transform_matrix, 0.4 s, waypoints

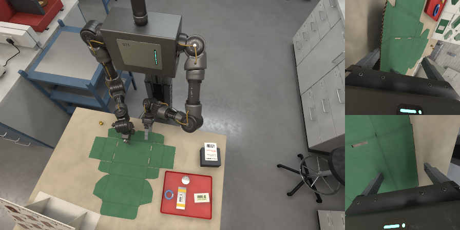R 391 -84 881, -10 0 -99, -99 -6 10, 110. L 388 50 946, 76 5 -65, 65 3 76, 110. Base. Camera 755 279 2036, -44 -8 -89, -19 98 0
right matrix: 0.058 -0.993 -0.101 0.391 -0.998 -0.058 -0.005 -0.084 -0.001 0.101 -0.995 0.881; gripper: 0.110
left matrix: -0.060 0.645 0.762 0.388 0.998 0.035 0.049 0.050 0.005 0.763 -0.646 0.946; gripper: 0.110
base: 0.000 0.000 0.000

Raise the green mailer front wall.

right matrix: 0.057 -0.993 -0.107 0.387 -0.998 -0.057 -0.004 -0.084 -0.002 0.107 -0.994 0.872
left matrix: -0.063 0.791 0.609 0.413 0.998 0.049 0.039 0.051 0.001 0.610 -0.792 0.955
